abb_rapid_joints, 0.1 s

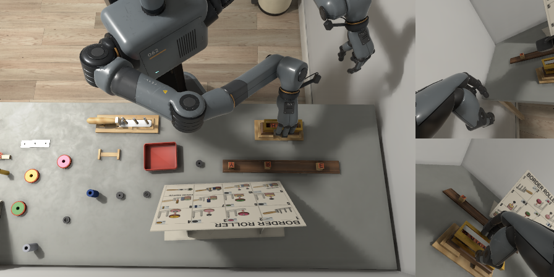R joints 99 -2 -87 76 69 -101 130, 497 205 83, -1 -3 -100, 83 -56 1, 35, tips 18 23 123, 26 74 125, 6 74 124, -15 74 121. L joints -35 80 44 124 78 -65 22, 461 476 181, 2 -1 -100, -100 -4 -2, 19, tips 17 -22 124, 26 -71 125, 6 -44 75, -13 -40 66. Torso joints 588. Base. Camera 616 -199 1107, -22 14 -97, 57 82 -1
T_ROB_R: MoveAbsJ [98.5,-1.5,-87.3,76.3,68.9,-100.6,130.5], vmax, fine, tool0;
T_ROB_R: g_MoveTo 34.5;
T_ROB_R: Set_thumb [17.8,23.1,123.3];
T_ROB_R: Set_index [26.0,74.1,124.5];
T_ROB_R: Set_middle [5.6,74.2,124.2];
T_ROB_R: Set_ring [-15.0,74.1,121.3];
T_ROB_L: MoveAbsJ [-35.4,79.8,43.8,123.8,78.2,-65.4,21.7], vmax, fine, tool0;
T_ROB_L: g_MoveTo 19.4;
T_ROB_L: Set_thumb [17.1,-21.6,123.5];
T_ROB_L: Set_index [25.8,-71.4,124.6];
T_ROB_L: Set_middle [5.6,-43.7,75.0];
T_ROB_L: Set_ring [-13.1,-40.4,66.2];
Set_torso [587.6];
Set_base [0.0,0.0,0.0];

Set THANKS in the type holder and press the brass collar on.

T_ROB_R: MoveAbsJ [98.0,-1.5,-87.7,76.9,68.5,-100.4,131.0], vmax, fine, tool0;
T_ROB_R: g_MoveTo 19.9;
T_ROB_R: Set_thumb [19.8,42.2,118.3];
T_ROB_R: Set_index [25.1,62.8,122.4];
T_ROB_R: Set_middle [5.6,68.5,123.2];
T_ROB_R: Set_ring [-15.2,71.7,120.5];
T_ROB_L: g_MoveTo 19.2;
T_ROB_L: Set_thumb [17.3,-21.2,123.6];
T_ROB_L: Set_index [25.7,-71.4,124.7];
T_ROB_L: Set_middle [5.6,-43.5,74.3];
T_ROB_L: Set_ring [-13.4,-40.8,66.0];
